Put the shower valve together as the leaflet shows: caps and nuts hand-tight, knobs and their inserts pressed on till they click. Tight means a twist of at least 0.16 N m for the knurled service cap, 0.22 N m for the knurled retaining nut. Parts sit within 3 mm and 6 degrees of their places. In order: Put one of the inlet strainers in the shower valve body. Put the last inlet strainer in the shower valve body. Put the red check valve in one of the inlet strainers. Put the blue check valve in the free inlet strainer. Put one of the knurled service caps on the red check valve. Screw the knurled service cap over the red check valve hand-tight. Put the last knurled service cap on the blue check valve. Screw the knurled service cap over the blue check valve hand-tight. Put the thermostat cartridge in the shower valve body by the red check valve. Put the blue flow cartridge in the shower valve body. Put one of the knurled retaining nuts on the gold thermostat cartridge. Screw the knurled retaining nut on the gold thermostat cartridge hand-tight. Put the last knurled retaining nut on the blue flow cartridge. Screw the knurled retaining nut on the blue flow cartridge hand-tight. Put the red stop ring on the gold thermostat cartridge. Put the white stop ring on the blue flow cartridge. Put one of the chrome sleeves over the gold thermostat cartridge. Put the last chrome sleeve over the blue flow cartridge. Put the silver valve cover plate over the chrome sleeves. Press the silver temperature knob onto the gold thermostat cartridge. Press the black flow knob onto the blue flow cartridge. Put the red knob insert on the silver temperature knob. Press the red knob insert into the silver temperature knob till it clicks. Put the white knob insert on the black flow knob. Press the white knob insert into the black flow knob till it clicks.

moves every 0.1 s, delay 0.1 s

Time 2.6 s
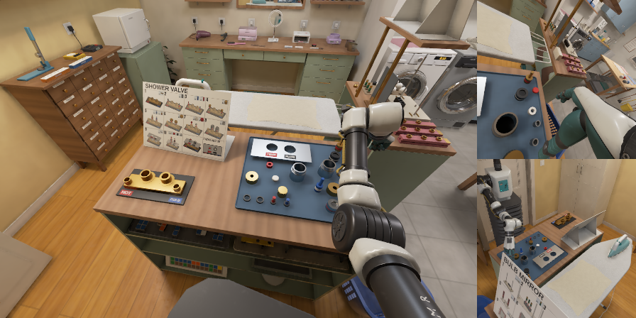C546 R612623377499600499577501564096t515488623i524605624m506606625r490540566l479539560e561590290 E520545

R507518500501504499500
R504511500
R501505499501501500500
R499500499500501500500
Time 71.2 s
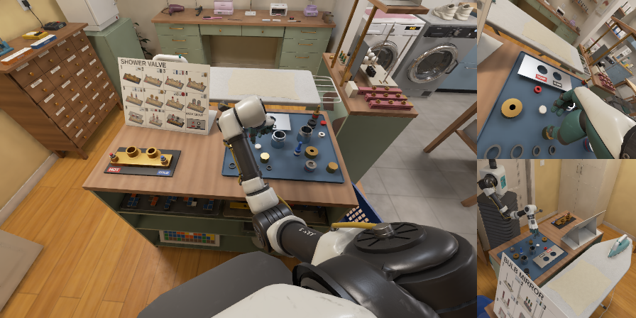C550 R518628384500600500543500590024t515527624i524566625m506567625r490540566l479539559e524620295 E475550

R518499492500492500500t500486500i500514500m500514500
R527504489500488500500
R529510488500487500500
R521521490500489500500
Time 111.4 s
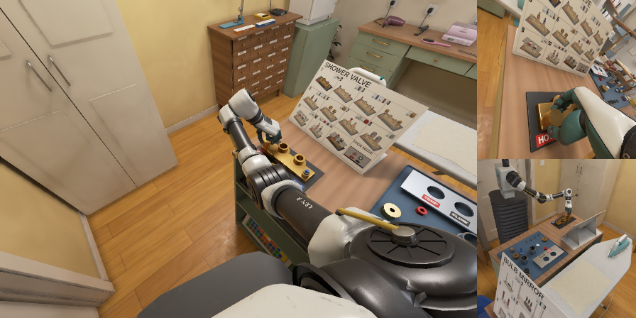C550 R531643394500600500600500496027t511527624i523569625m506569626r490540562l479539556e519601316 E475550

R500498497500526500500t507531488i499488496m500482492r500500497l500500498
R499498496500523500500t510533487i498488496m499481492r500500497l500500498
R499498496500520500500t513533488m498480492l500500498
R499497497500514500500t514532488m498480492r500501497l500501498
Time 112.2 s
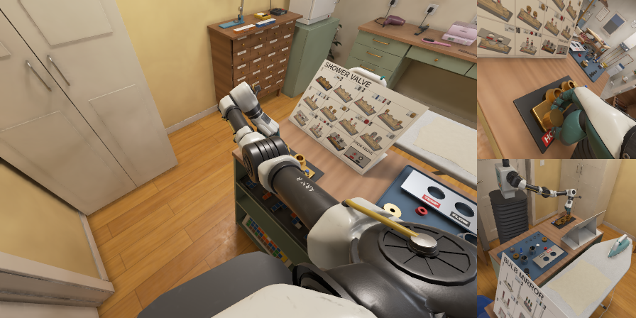C550 R530643394500600501592500461025t506529623i526568625m507569626r490542557l478541551e517588323 E475550

Rt514524492i497490497m499485494l500501500
Rt505508498i498497499m500495498r501500500l500500501
R500497497500500500500t500499500i500501500m500501500
Rt500497500i500503500m500503500l500499500
Rt500495500i500505500m500505500
R499493498500497500500t505483500i500515500m500514499r499499502l500500502
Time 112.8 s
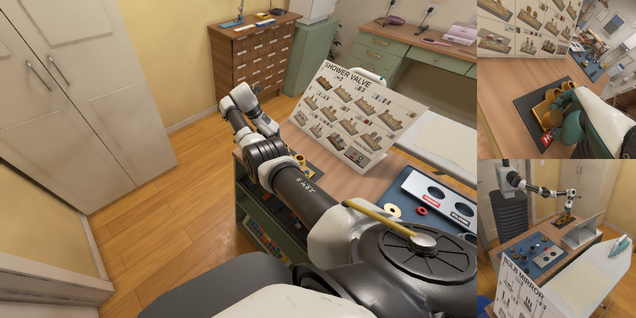C550 R531642393500600501592500461031t506525623i526572625m507572626r491542557l478541552e517589323 E475550

R500489499500492500500t507485501i498514501m500510500r499499506l501498503
R500485499500486500500t507490501i498507501l501499506
R500482498500483500500t505498501i498499500l500500504
R499480498500481500500m499500500r500500502l500500502
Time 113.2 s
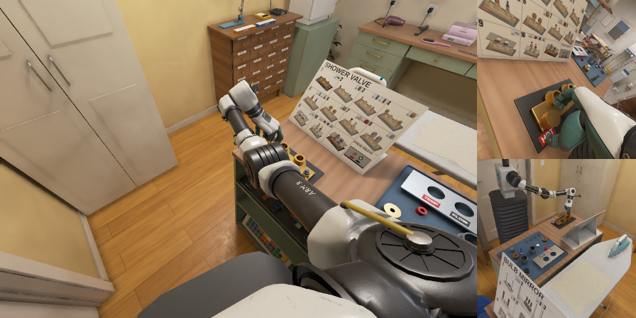C550 R531639394500600500596500473057t512511624i524584626m507582626r490540562l479539556e518595320 E475550

R499480498500481500500r500500502l500500502
R500481498500481500500r500500502l501499502
R500482498500483500500r500500502l500500502
R500485499500486500500r500500502
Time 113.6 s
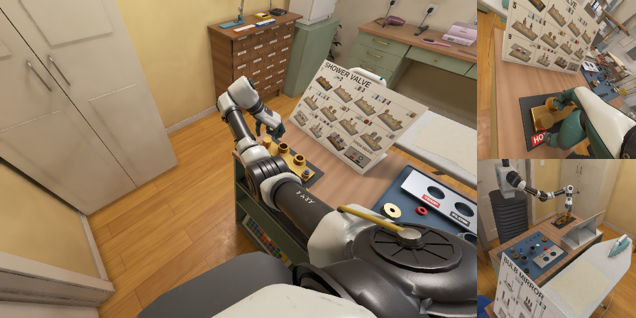C550 R531632393500600500600500499055t514512625i524581625m506582626r490540565l479539559e520601316 E475550

R500488499500490499500l500500501
R500493499500494499500
R499496498
hold
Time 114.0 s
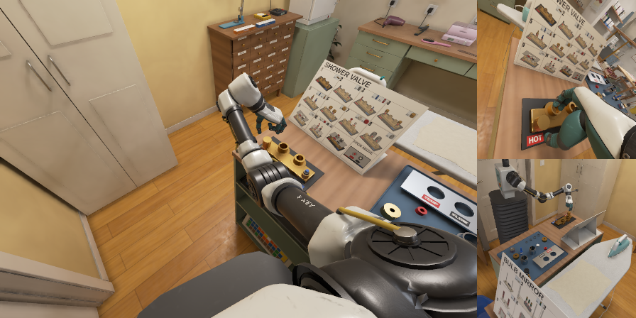C550 R531628394500600500599500511055t514512625i524581625m506582626r490540566l478539560e520602315 E475550

hold
hold
B499500498
B498500491
B495499482
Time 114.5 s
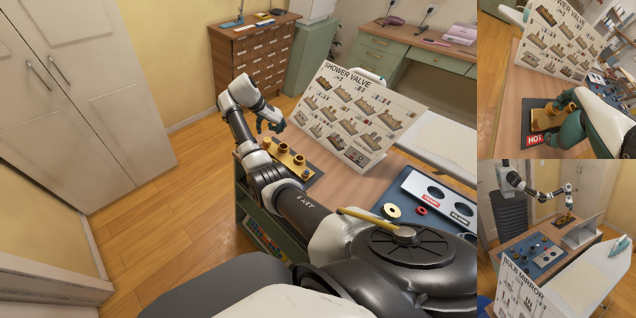C550 R531628393500600500599500511055t514512625i524581625m506582626r490540566l478539560e521602314 E475550

B492498472
B489498462
B487498453
B485498445
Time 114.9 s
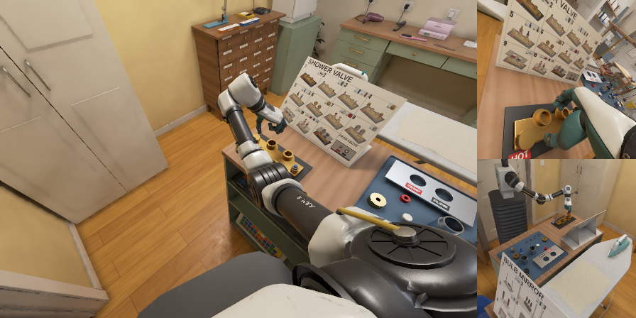C551 R531628393500600500599500511055t514512625i524581625m506582626r490540566l478539560e523603313 E475550

B482498437
R499498499 B480498431
B480497428
B479497423
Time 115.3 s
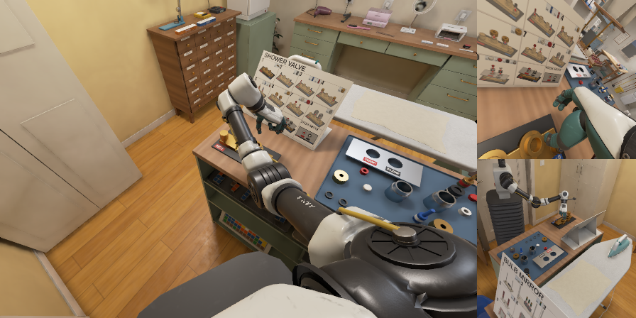C550 R531628393500600500599500511055t514512625i524581625m506582626r490540566l478539560e523603313 E475550

B478497420
B477497419
B477497420
B477498420
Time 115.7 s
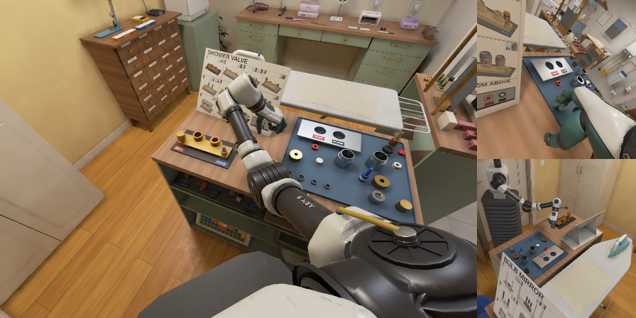C550 R531628393500600500599500511055t514512625i524581625m506582626r490540566l478539560e523602313 E475550

B478498423
B479497426
B481497432
B482498436
